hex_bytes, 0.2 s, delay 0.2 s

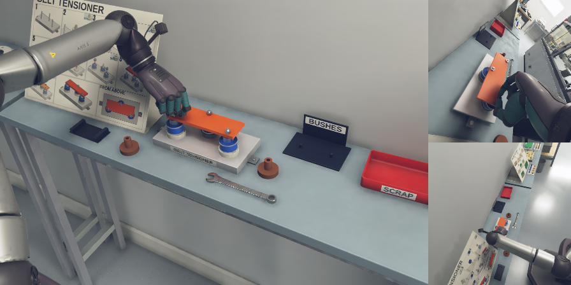R -136 679 925, 0 100 0, 81 0 -59, 3, tips 17 34 106, 18 58 109, 7 45 62, -10 43 56, -22 42 51. Base. Camera 1641, -4 64 77, 100 6 0

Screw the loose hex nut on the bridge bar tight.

80680F7F880B7FC332E378008008007F98197F97FF7F78478037ED8367FC7EC82F800800800
